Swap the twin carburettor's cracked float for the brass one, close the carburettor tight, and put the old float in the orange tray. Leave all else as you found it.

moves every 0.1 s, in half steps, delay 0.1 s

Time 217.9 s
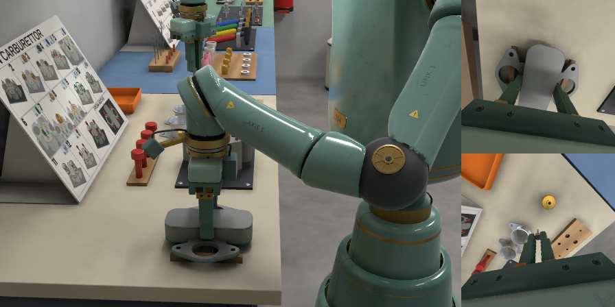C524 R474602620501600499570500571011e533529660 L488622463500600500506500600060e548580423

R494526552
R496524531
R496522515
R498514507
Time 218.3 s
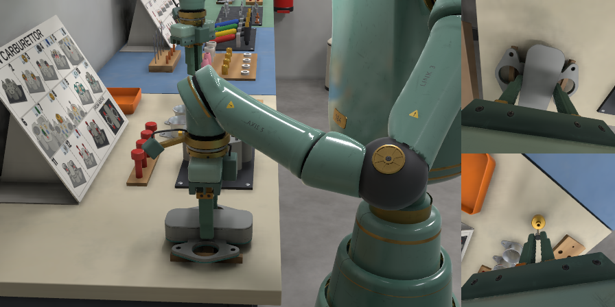C524 R473608630500600500572500570011e534530660 L488622463500600500506500600060e548580423

R501504502
hold
hold
R500500500
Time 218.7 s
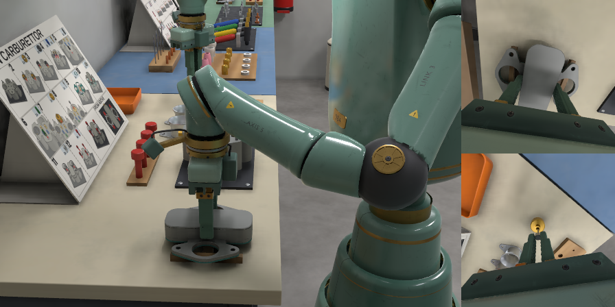C524 R473609630500600500571500570011e534530660 L488622463500600500506500600060e548580423

hold
hold
R502502499
R502506499
R502510499
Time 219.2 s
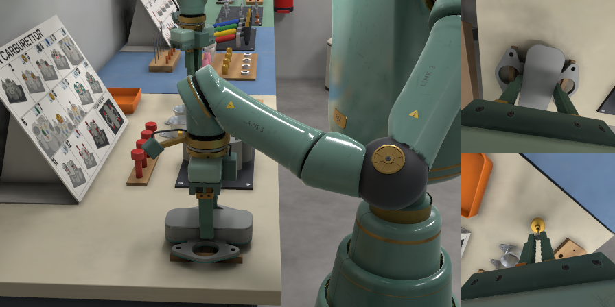C524 R473610630500600500571500570011e534530660 L488622463500600500506500600060e548580423

R502514499
R502518499
R501518502
R501516502
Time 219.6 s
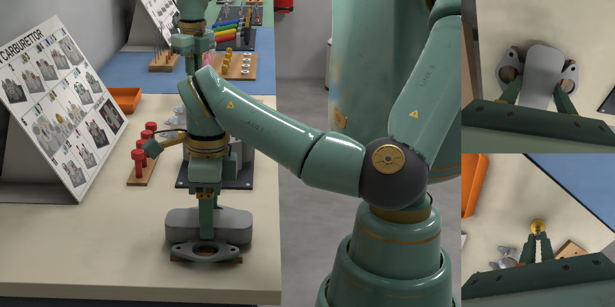C524 R473614630500600500572500570011e532530660 L488622463500600500506500600060e548580423

R502516499
R502516499
R500516500
R500514500
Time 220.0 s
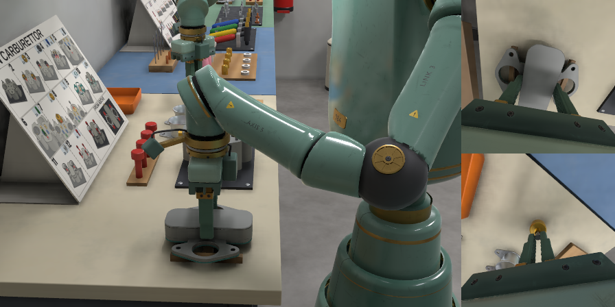C524 R473618630501600500571500570011e531530659 L488622463500600500506500600060e548580423

R500510500
hold
hold
hold
R502502499500500500513
